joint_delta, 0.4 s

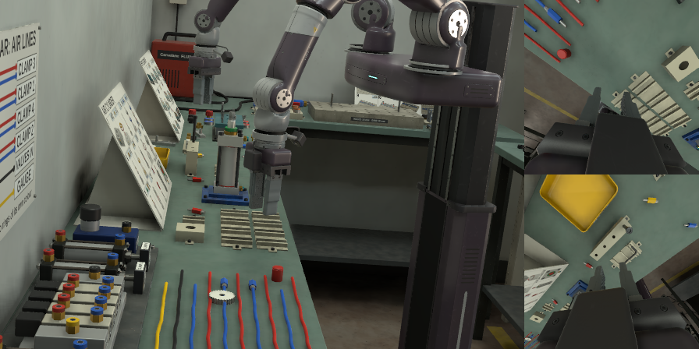R joints 30 43 28 73 1 36 16, 455 -417 208, 0 1 -100, -74 -68 0, 29. L joints 20 56 29 70 0 25 -1, 473 338 111, 0 0 -100, 34 -94 0, 39. Torso joints 925. Base. Camera 930 1868 543, -27 -93 -22, -96 26 9

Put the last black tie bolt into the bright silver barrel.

R569612441377496567337500 L500501500500500500500500
